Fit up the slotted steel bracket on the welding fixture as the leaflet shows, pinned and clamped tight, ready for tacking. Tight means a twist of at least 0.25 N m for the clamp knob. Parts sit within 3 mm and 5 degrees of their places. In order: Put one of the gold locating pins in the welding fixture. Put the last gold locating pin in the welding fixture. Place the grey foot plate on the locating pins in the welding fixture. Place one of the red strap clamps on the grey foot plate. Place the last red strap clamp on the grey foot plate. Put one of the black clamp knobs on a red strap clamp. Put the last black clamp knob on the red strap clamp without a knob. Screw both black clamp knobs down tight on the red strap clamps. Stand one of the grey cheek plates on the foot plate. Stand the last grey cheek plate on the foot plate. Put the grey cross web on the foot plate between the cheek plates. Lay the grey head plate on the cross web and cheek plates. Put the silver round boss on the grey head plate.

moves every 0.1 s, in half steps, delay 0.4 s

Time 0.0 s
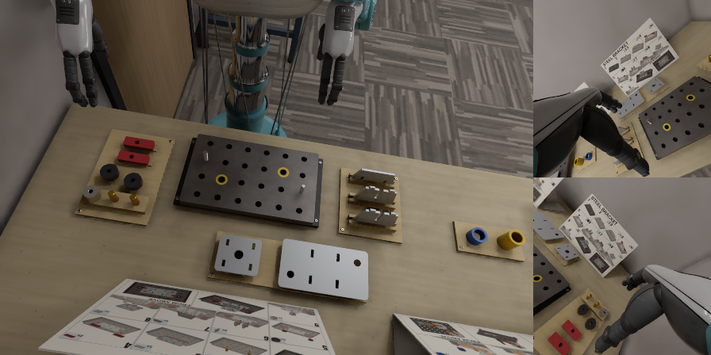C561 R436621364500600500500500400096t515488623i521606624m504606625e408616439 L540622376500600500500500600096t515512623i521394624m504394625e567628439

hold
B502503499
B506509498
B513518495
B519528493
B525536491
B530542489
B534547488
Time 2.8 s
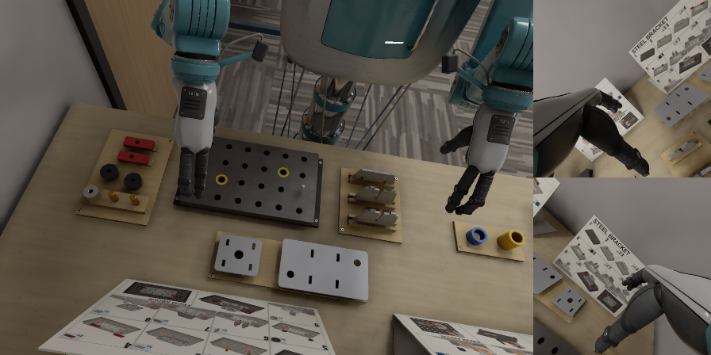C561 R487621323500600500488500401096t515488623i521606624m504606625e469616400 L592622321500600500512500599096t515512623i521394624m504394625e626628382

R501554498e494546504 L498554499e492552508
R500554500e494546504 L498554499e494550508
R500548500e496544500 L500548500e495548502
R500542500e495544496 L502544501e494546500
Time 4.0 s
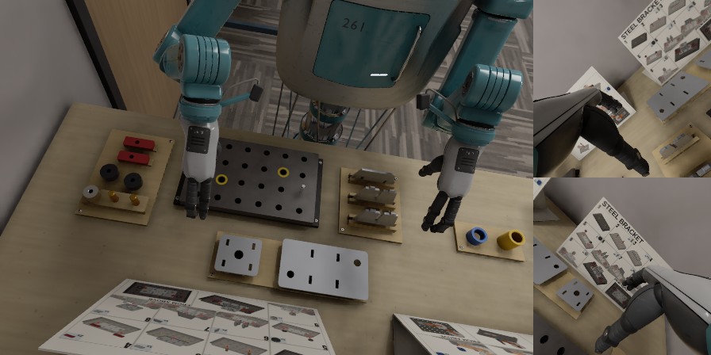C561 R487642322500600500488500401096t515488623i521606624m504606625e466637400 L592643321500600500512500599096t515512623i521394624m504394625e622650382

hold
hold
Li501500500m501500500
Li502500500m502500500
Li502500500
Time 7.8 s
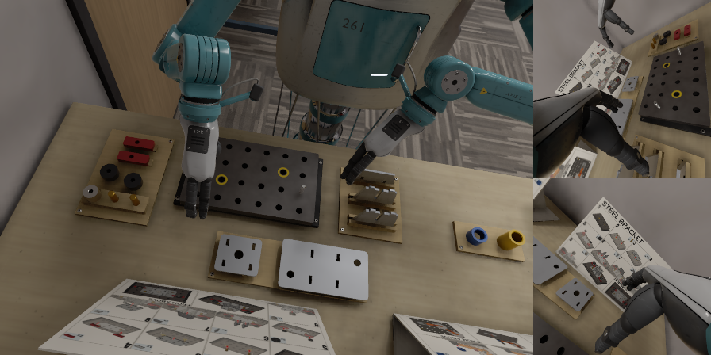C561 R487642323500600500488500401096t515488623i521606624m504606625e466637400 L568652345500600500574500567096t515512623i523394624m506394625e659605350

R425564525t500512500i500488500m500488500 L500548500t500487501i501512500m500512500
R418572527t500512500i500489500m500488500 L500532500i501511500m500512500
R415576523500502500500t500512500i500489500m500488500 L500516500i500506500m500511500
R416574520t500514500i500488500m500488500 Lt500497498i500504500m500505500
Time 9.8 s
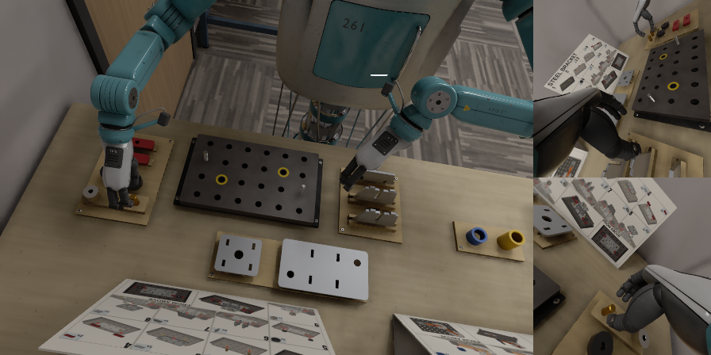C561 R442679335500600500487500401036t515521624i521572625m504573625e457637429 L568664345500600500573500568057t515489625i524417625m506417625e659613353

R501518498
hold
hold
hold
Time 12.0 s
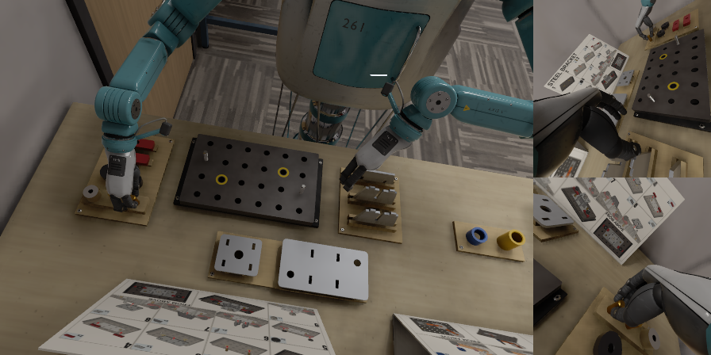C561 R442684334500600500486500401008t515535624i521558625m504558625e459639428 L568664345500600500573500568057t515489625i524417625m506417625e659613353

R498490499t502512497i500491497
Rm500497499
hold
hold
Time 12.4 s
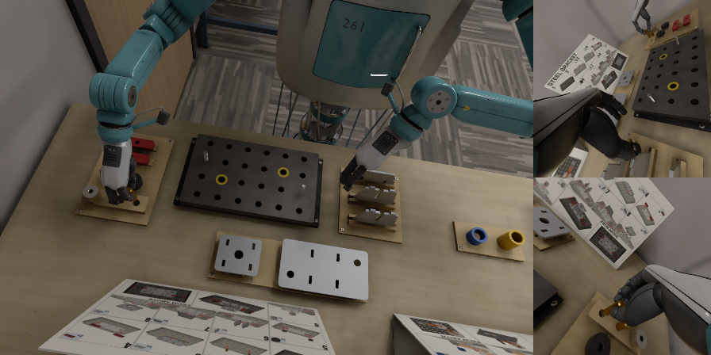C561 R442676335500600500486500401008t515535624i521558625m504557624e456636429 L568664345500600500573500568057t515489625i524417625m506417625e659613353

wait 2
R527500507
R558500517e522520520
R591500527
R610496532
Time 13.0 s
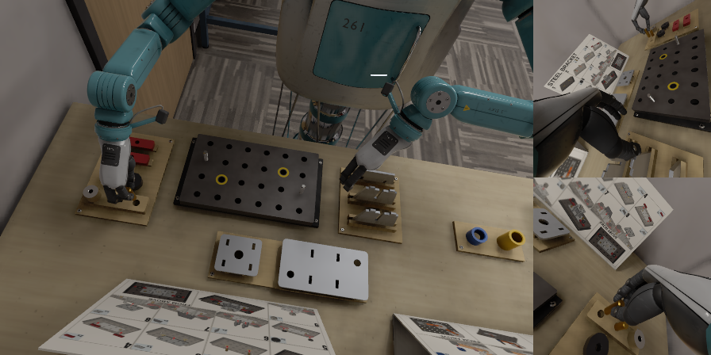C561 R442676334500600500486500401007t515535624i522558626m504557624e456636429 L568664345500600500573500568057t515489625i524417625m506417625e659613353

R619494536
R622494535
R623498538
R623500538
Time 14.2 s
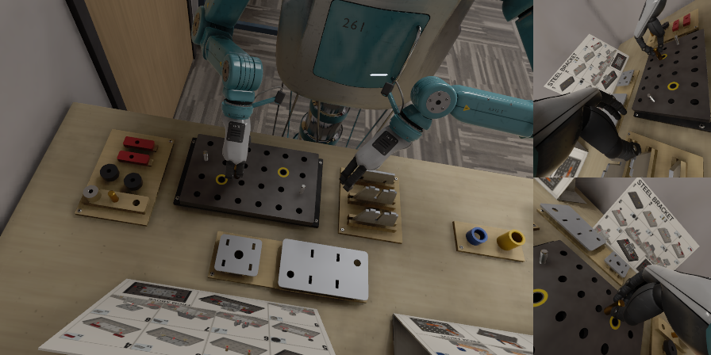C561 R504675352500600500486500401007t515536624i522558626m504557624e482652440 L568664345500600500573500568057t515489625i524417625m506417625e659613353

R523516514501498498500
R510510506
hold
Rt503511496i498490496m501497498
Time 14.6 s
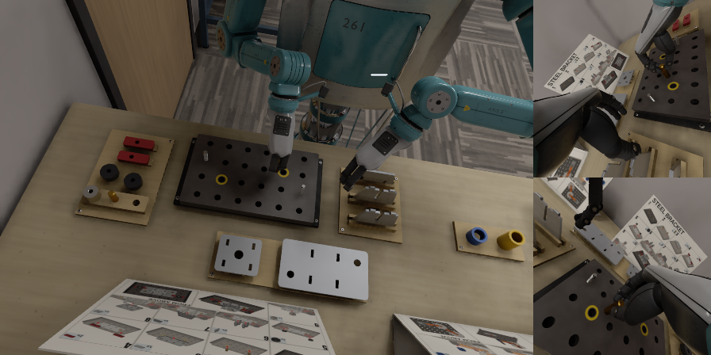C561 R526675358500600500486500401007t515536624i522558626m504557624e496656440 L568664345500600500573500568057t515489625i524417625m506417625e659613353

hold
hold
hold
hold
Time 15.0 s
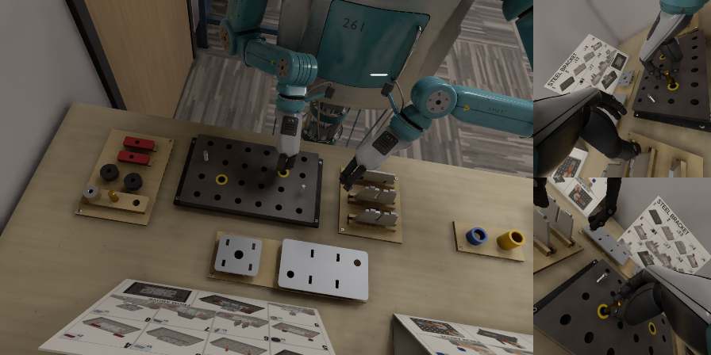C561 R529677360500600500487500401007t515536624i522558626m504557624e498656443 L568664345500600500573500568057t515489625i524417625m506417625e659613353

R500500500499500502500
R502504501498500499500
R504514500497500497500
R504516500495500496500
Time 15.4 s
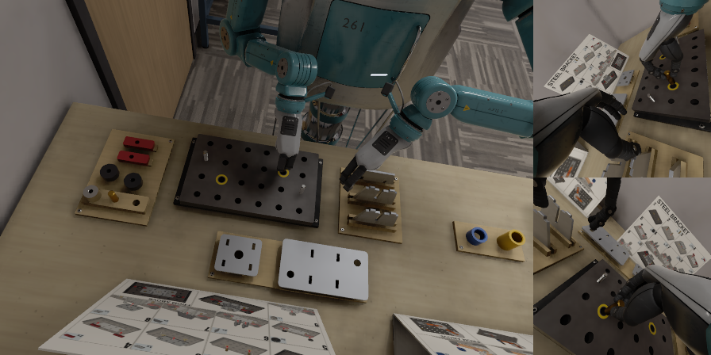C561 R529677360501600500487500401007t516535624i521558625m504556623e498656443 L568664345500600500573500568057t515489625i524417625m506417625e659613353

hold
R500504500
R498508499
R497516501
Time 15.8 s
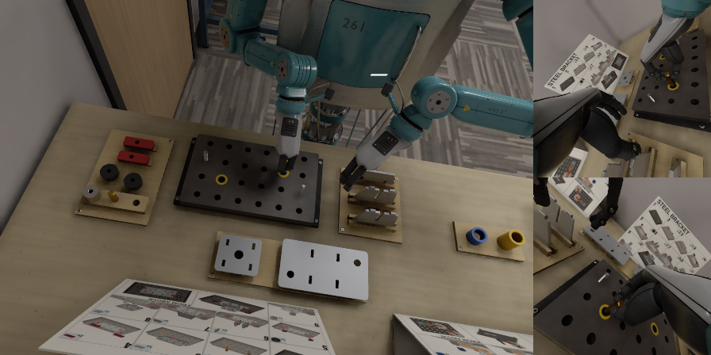C561 R530679360502600499487499401007t516535624i521558625m504556623e498656444 L568664345500600500573500568057t515489625i524417625m506417625e659613353

R499522502
R500524500
R499520497t501511497i500491497m500498500
R499512497
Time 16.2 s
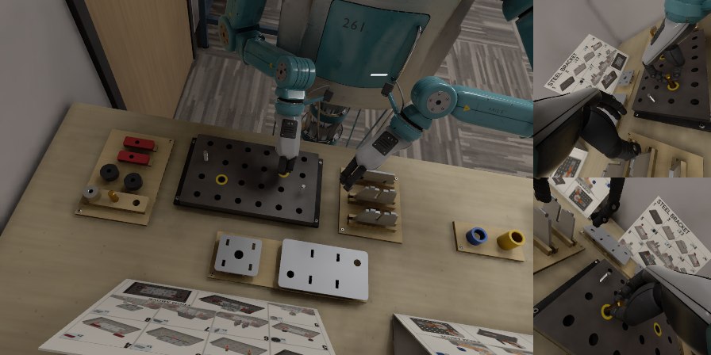C561 R530681359502600497487498401007t516535624i521558625m504556623e497656445 L568664345500600500573500568057t515489625i524417625m506417625e659613353

hold
hold
hold
hold
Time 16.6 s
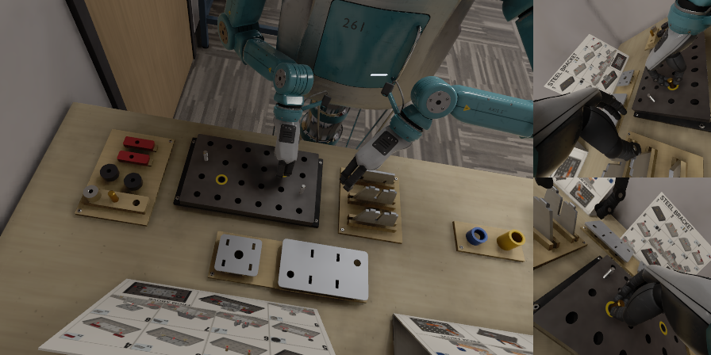C561 R530685359502600497487498401007t516535624i521558625m504556624e496655447 L568664345500600500573500568057t515489625i524417625m506417625e659613353

hold
R498506499t500506499i499496499m500499500
Rt500499500i500499500m500499500
Ri500501500m500501500
Rt500499500i500502500m500502500
Rt500499500i500503500m500503500
Rt500498500i500503500m500504500
Rt500492500i500509500m500510501
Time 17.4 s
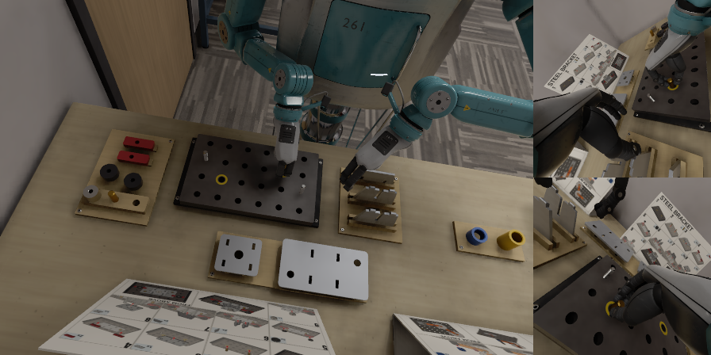C561 R530685359502600497487498401009t516533625i521558626m504555624e496655447 L568664345500600500573500568057t515489625i524417625m506417625e659613353

Rt500489500i500511500m500513501
Rt500492500i500509500m500511501
hold
hold
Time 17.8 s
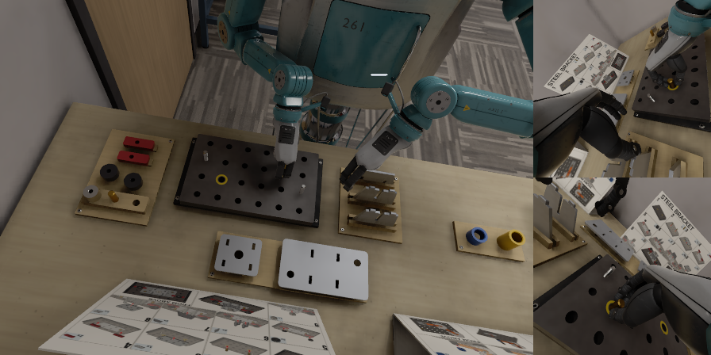C561 R529686359502600498487498401015t516531625i521562625m504559624e496655447 L568664345500600500573500568057t515489625i524417625m506417625e659613353

hold
hold
hold
R500486500
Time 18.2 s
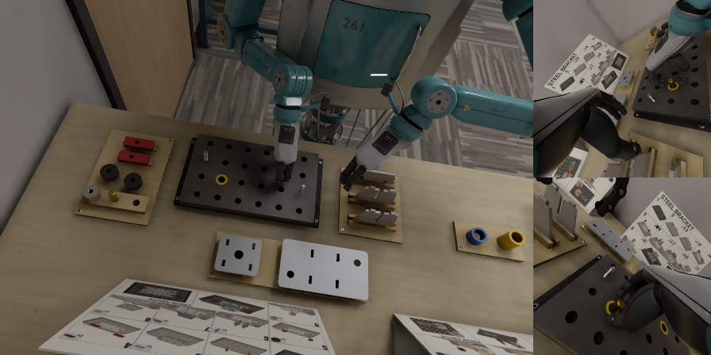C561 R529686359502600498487498401036t515521625i522572626m504572625e496655447 L568664345500600500573500568057t515489625i524417625m506417625e659613353

R498460499
R475450492
R437462480
R402480475502500501500
R386490477
R385498481
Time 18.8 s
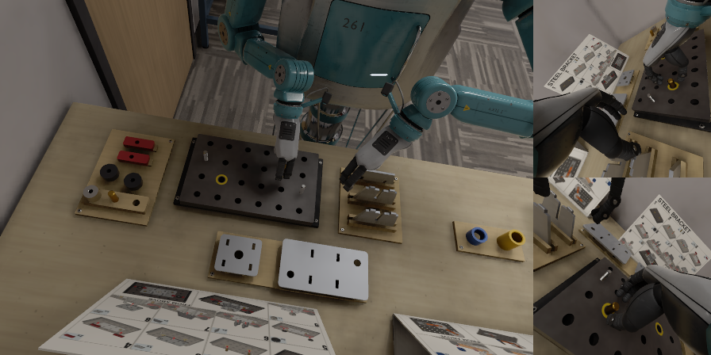C561 R529681359502600497487498401036t515521625i522572626m504572625e497655446 L568664345500600500573500568057t515489625i524417625m506417625e659613353

R385502481501500503500
R384502478
R381500473
R384500472
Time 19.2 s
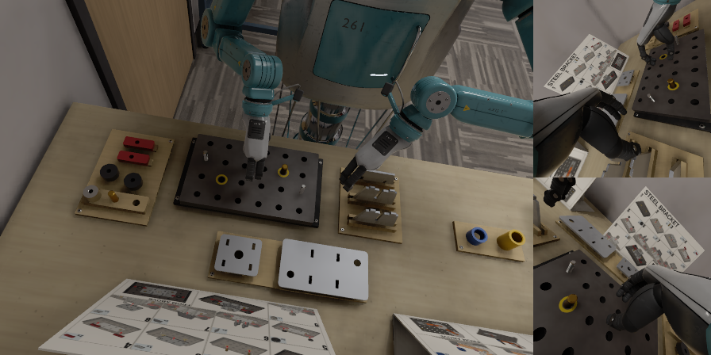C561 R509677354502600498487498401036t515521625i521572626m504572625e485653443 L568664345500600500573500568057t515489625i524417625m506417625e659613353

R389502470
R391502470
R388500471501502503500
R386500473
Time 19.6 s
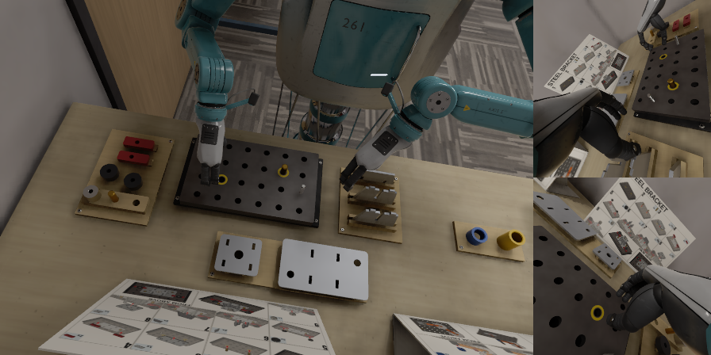C561 R484677350501600499487499401036t515521625i521572626m504572625e471646443 L568664345500600500573500568057t515489625i524417625m506417625e659613353

R385506474
R388508473
R392506473501500503500
R408502477
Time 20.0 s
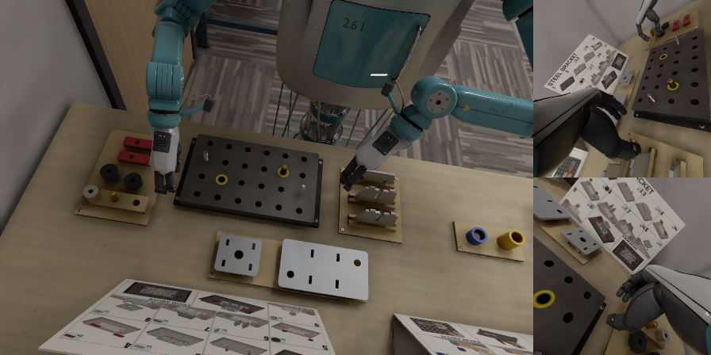C561 R461677344501600499487499401036t515521625i521572626m504572625e460639440 L568664345500600500573500568057t515489625i524417625m506417625e659613353

R430496482
R455496488
R477500493
R490504498
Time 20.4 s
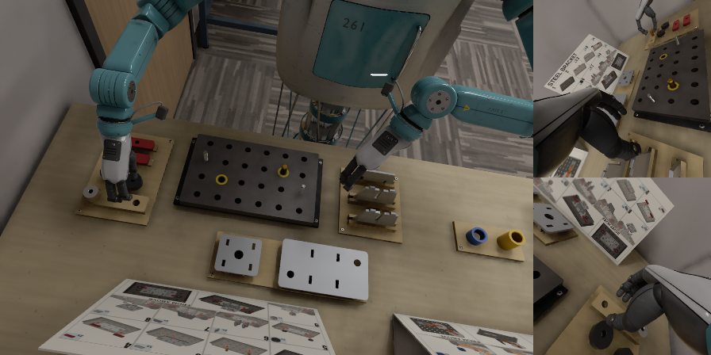C561 R438678338500600500487500401036t515521625i521572626m504572625e453633434 L568664345500600500573500568057t515489625i524417625m506417625e659613353

hold
hold
hold
hold
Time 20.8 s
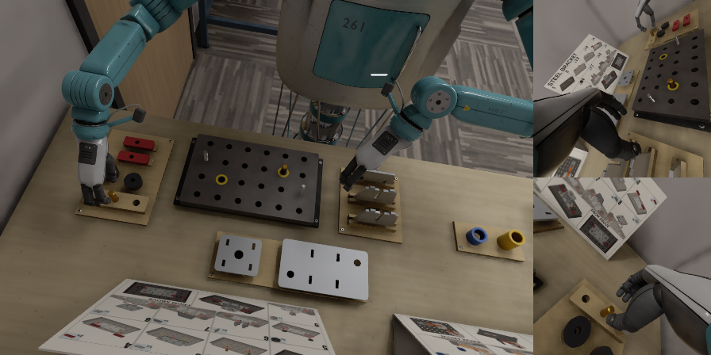C561 R430678336500600500487500401036t515521625i521572626m504572625e450630429 L568664345500600500573500568057t515489625i524417625m506417625e659613353

hold
R500516500
R500530500
R500536500
R500532500
R500520500
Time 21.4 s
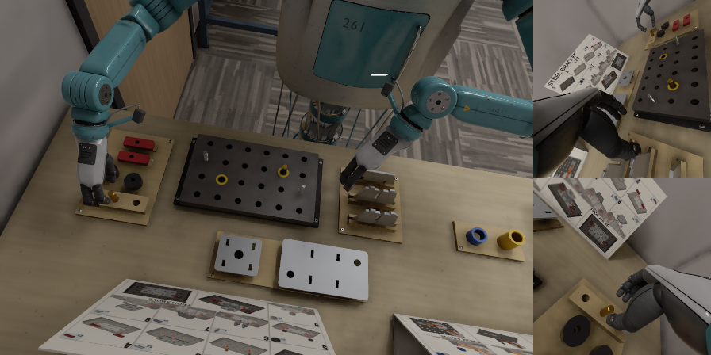C561 R429678336500600500487500401036t515521625i521572626m504572625e451630429 L568664345500600500573500568057t515489625i524417625m506417625e659613353

hold
hold
hold
Rt500508500i500494500m500494500
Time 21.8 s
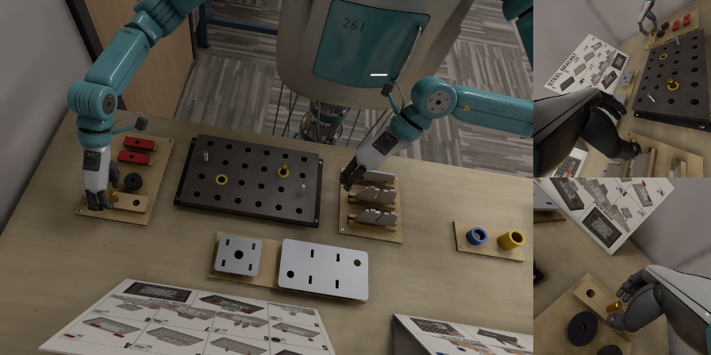C561 R430686336500600500487500401036t515521625i521572626m504572625e452632428 L568664345500600500573500568057t515489625i524417625m506417625e659613353

Rt500513500i500488500m500489500
Rt500514500i500487500m500488500
Rt500502499i500498499m500499499
Rt500507498i499496499m500498499
Rt501511497i499493498m500497499
Rt501512497m500495499
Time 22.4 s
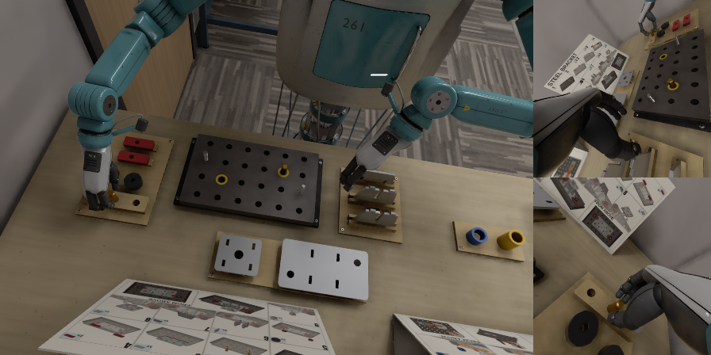C561 R429686336500600500487500401024t515528625i522566626m504567625e453632428 L568664345500600500573500568057t515489625i524417625m506417625e659613353

Rt501507498m500498500
R500492500t501507498i500493498m500499500
R499476502
R499460502t501508497i499492497m500498499
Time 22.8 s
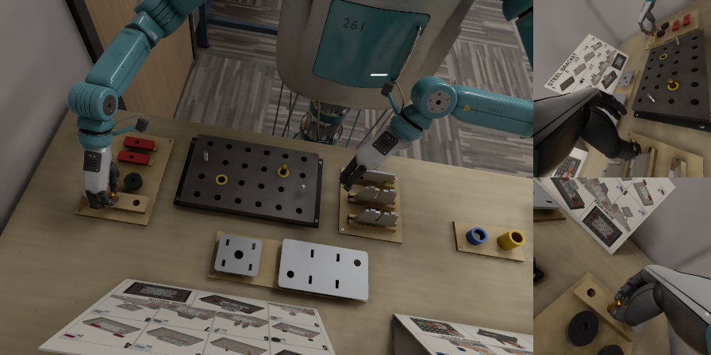C561 R429686336500600500487500401010t515536624i521561625m504561625e453632428 L568664345500600500573500568057t515489625i524417625m506417625e659613353

R500454500t501509497
R498460499t501510497i499491497m500498499
R498476499t502511496
R500490500501500498500i500491497
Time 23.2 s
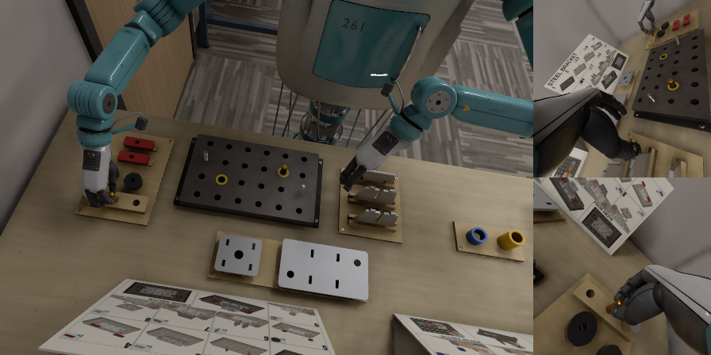C561 R429684336500600500487500401008t515536624i522560625m504559625e452632429 L568664345500600500573500568057t515489625i524417625m506417625e659613353

R500498500
Rt502511497i499490497m500498500
hold
hold
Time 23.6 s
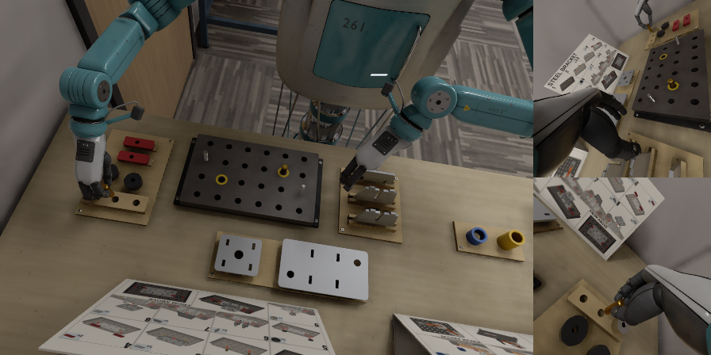C561 R429676336499600500487500401008t515536624i521560625m504559624e450629429 L568664345500600500573500568057t515489625i524417625m506417625e659613353

hold
hold
R527500507
R559498514
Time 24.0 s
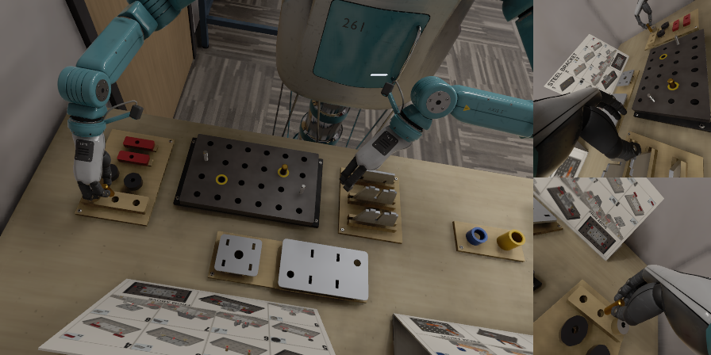C561 R429676336500600500487500401007t515537624i521560625m504558625e450629429 L568664345500600500573500568057t515489625i524417625m506417625e659613353

R588498523
R604498530
R616498533
R623496533
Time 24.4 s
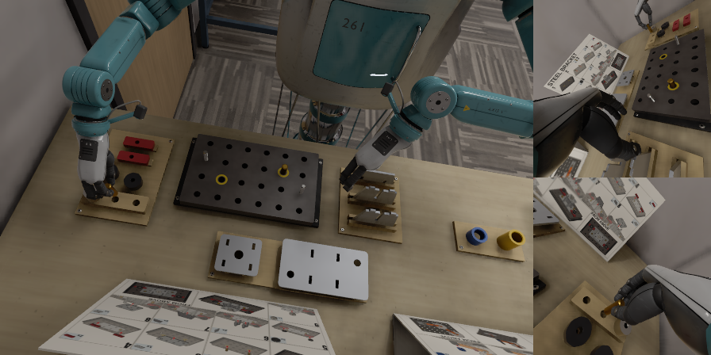C561 R433676337500600500487500401007t515537624i521560626m504558625e450629430 L568664345500600500573500568057t515489625i524417625m506417625e659613353

R623498531
R622500529
R621500526e551542508
R616500524e553542502
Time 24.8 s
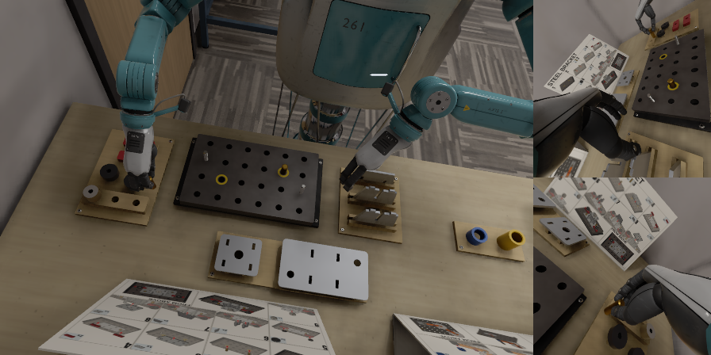C561 R455675343500600500487500401007t515537624i521560626m504558625e454633438 L568664345500600500573500568057t515489625i524417625m506417625e659613353

R586508518
R551514512
R525514508
R511508505
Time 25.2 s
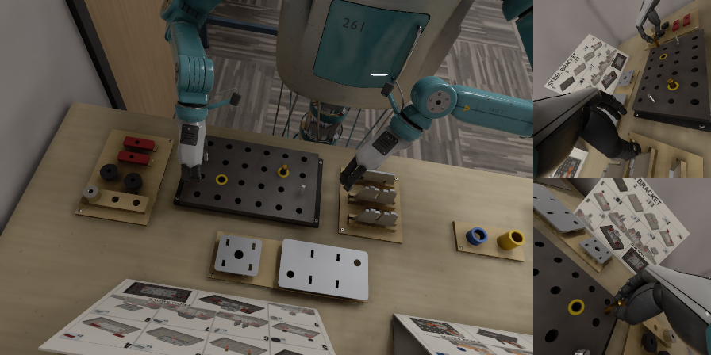C561 R480675349500600500486500401007t515537624i521560626m504558625e463641442 L568664345500600500573500568057t515489625i524417625m506417625e659613353

R504504502
hold
hold
hold
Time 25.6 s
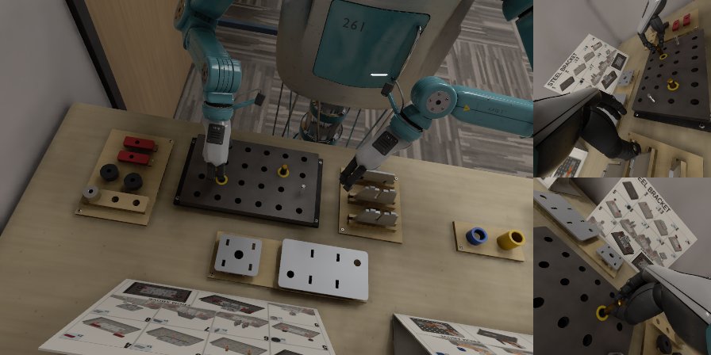C561 R491677351500600500487500401007t515537624i521560626m504558625e470646442 L568664345500600500573500568057t515489625i524417625m506417625e659613353

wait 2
R500502504495500502500
R501504509490500504500
R502506512488500504500
R503506510490500503500t503511497m500498499
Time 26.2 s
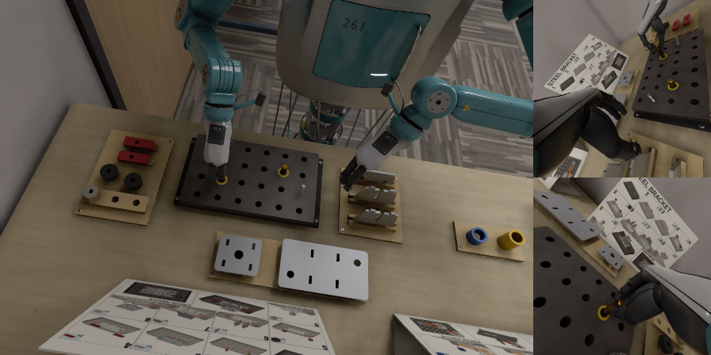C561 R491678351500600500487500401007t515537624i521560626m504558625e470646443 L568664345500600500573500568057t515489625i524417625m506417625e659613353

hold
R502502501
R502506501
R500512500
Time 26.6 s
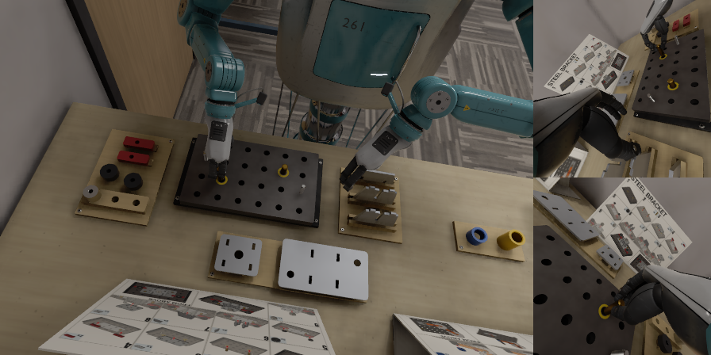C561 R491679353498600494487493401007t515537624i521560626m504558625e471645447 L568664345500600500573500568057t515489625i524417625m506417625e659613353

R500520500
R502524501
R502522501
R500518500
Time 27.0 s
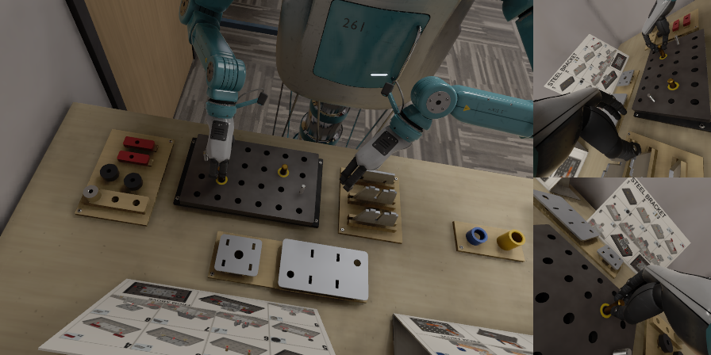C561 R491680353498600493487492401007t515537624i521560626m504558624e472645449 L568664345500600500573500568057t515489625i524417625m506417625e659613353

hold
R500504500
hold
hold
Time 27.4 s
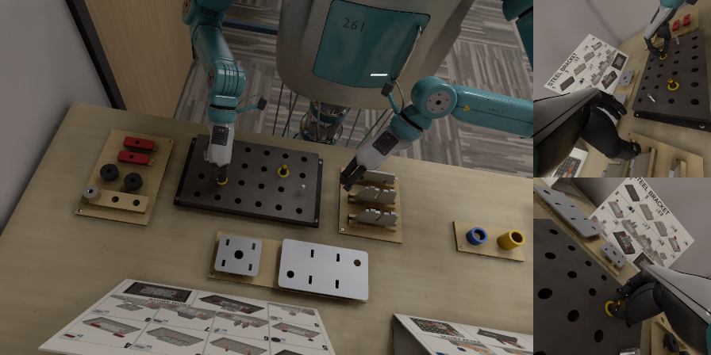C561 R491684353498600492487492401007t515537624i521560626m504558624e474646450 L568664345500600500573500568057t515489625i524417625m506417625e659613353

hold
Rt501505498i500495498m500499499 L501500492501488503500
Rt500499500i500499500m500499500 L503500482500476504500
Ri500501500m500501500 L503500471502462505500e491512501
Rt500499500i500502500m500502500 L504502465503452508500e485516500
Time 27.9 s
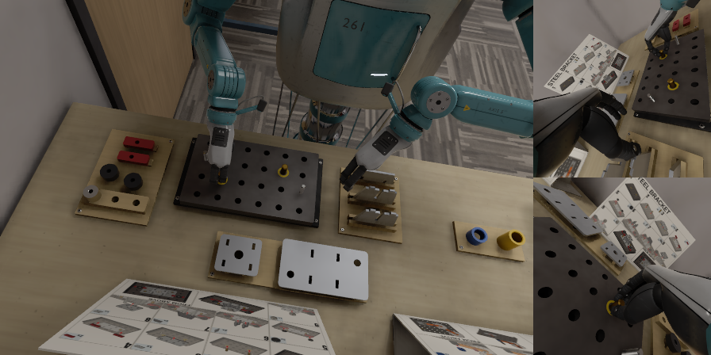C561 R491685353498600492487492401007t515537624i521560626m504558624e474646450 L568664345500600500573500568057t515489625i524417625m506417625e659613353

Rt500498500i500502500m500503500 L505504457504440510500e480522502
Rt500497500i500502500m500503500 L507506451504432510500
Rt500491500i500508500m500509501 L508504449507430509500
Rt500486500i500512500m500514501 L506504448509428510500
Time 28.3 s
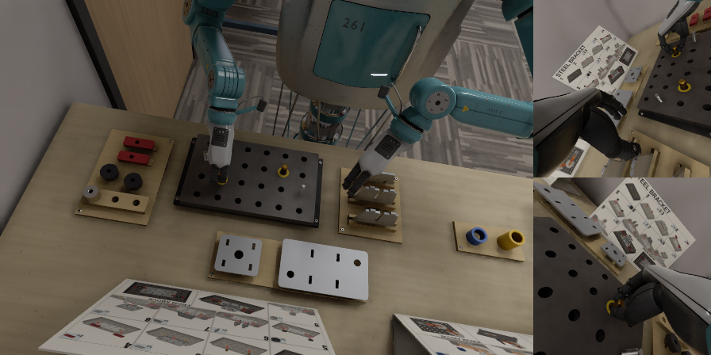C561 R491685353498600492487492401009t515535624i521561626m504558624e474646450 L569664342498600501562501579057t515489625i524417625m506417625e659614353

Rt500483500i500515500m500517501 L504504448511428511500e458520498
R501496498t500484500i500513500m500515500 L505504450511430509500e454516496
R502472496498500499500m501508500 L506504448513430510500e452514495
R505448493499504497500 L506504448513430510500
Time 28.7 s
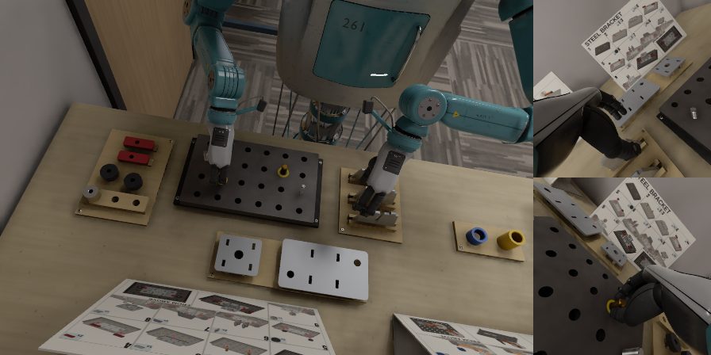C561 R491685353498600493487492401018t515531624i521565626m504563625e474646450 L570665332489599502520500598057t515489625i524417625m506417625e654620354

R516454476500520494500 L506506448516430509500
R529478456501536487500 L504506448518430509500
R545498438502550484500 L507508447520430508500e445496491
R553506429503558482500 L509506447520432508500e452474480
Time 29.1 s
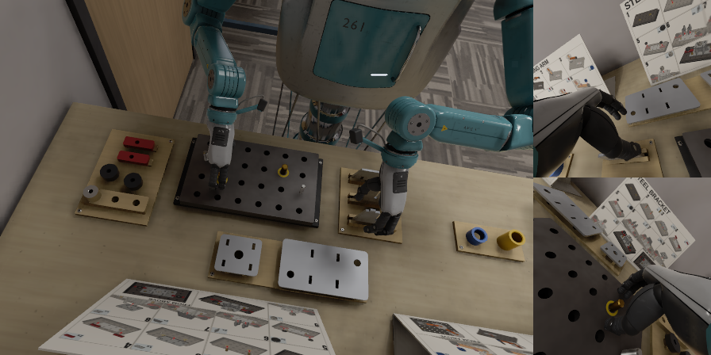C561 R491683353498600492487492401054t515513624i521582626m504582625e473646450 L570666321480598503469491595057t515489625i524417625m506417625e644624353

R557506424507562479500e586524391 L506504448522434509500e458454472
R558504422508562480500e553504381 L505508450523436507500e456448471
R553506423510562480500e537490379 L502530458519446506500e454468485
R553508424510562480500e540478382 L502552468513460505500
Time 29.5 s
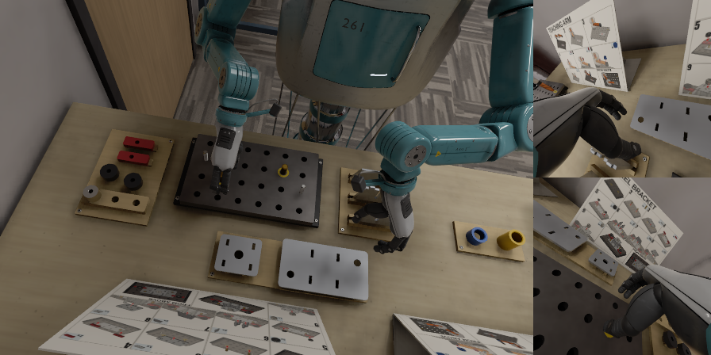C561 R497677345504600493464495407057t515511624i521583626m504582626e485654438 L571667310472596504428476565057t515489625i524417625m506417625e633625353

R555508425512564481500e560470391 L503560482507478503500
R558506427515562480500e570460393 L501556492
R559506425515560478500e556446391 L501538498500498500500
R552508426517558481500e539430390 L500518500
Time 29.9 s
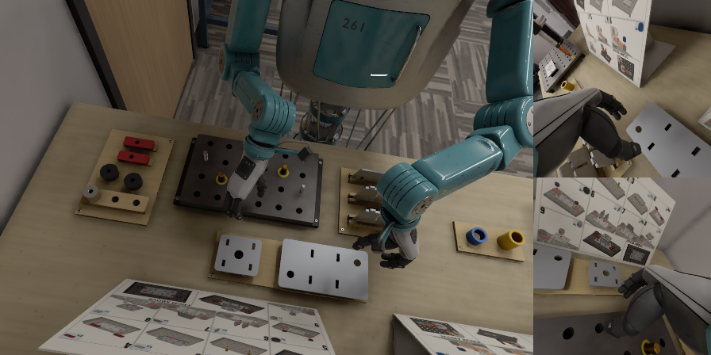C561 R509679329516599494427508432057t515511624i521583626m504582626e499656414 L572670300465593505409464523057t515489625i524417625m506417625e624616348

R544508434518552483500e530424402 L500506500
R539506447515544485500e525424417
R529504462511532489500e516436440
R519502475508522492500e510450459
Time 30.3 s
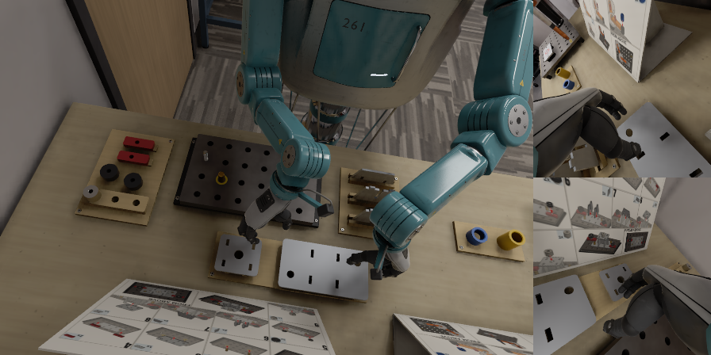C561 R522680313528596494407525472057t515511624i521583626m504582626e511647391 L572681298463593505408462512057t515489625i524417625m506417625e618618349

R509500489504512495500e503472477
R506500496503506499500e498488488
Re497498497
R500500500500500500500
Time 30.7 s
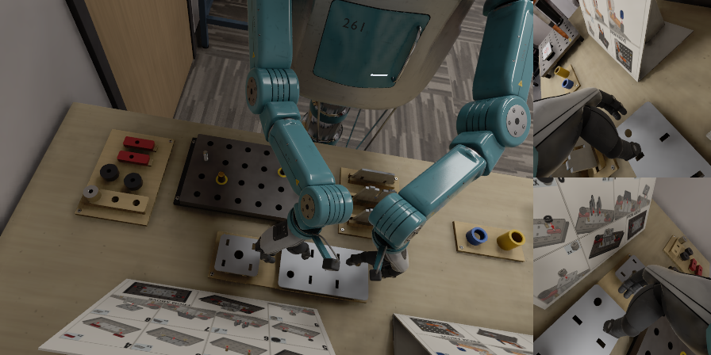C561 R530681301536593495407536505057t515511624i521583626m504582626e516632373 L572682298463593505408462512057t515489625i524417625m506417625e618618350

hold
hold
hold
hold
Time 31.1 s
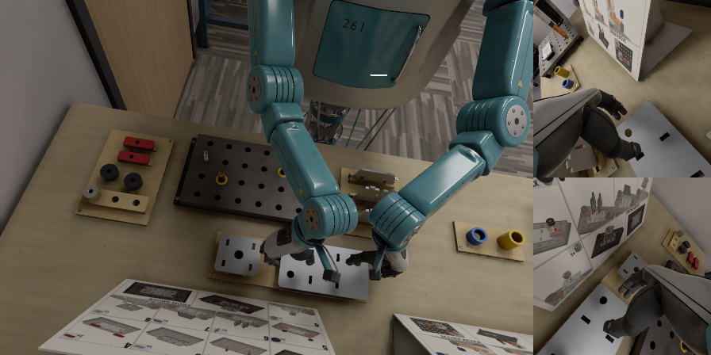C561 R532681300537593495408537512057t515511624i521583626m504582626e517628369 L572682298463593505408462512057t515489625i524417625m506417625e618619349

hold
R501516498 L498516499
R501532498e495492496 L496532500
R501540498e492490492 L495538502
R499536497e492492494 L497534501
R503522499500500496500e493498497 L500522500498500504500
